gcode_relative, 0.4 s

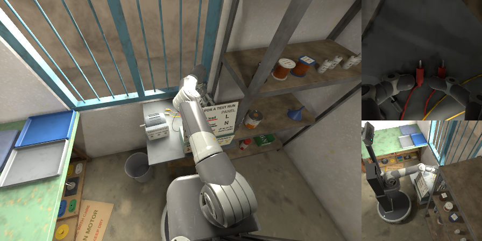R 765 -100 7, -11 -9 -99, -77 -63 14, 22, tips 0 -24 158, 30 125 157, 0 22 160, -30 125 157. Base. Camera 12 147 869, 58 -8 -81, -13 -99 0

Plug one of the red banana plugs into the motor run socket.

G91 G1 X-0.1 Y-0.8 Z0.4 A0.0 B0.0 C0.0 S16.5
M100 (thumb) 0.0 5.2 0.0
M100 (middle) 0.0 -4.7 -0.2
